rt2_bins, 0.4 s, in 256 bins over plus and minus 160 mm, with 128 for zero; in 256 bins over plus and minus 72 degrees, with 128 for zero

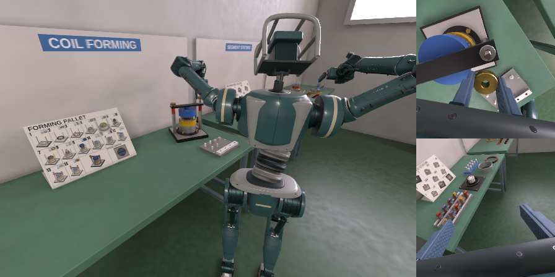R 403 -321 444, 89 0 -47, 1 -100 0, 110. L 458 452 280, 0 -2 -100, 13 -99 2, 35. Base. Camera -817 103 599, 88 20 -43, 23 -97 2

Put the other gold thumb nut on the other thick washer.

0 128 128 128 128 128 128 0 129 129 129 128 128 129 255 128 128 128
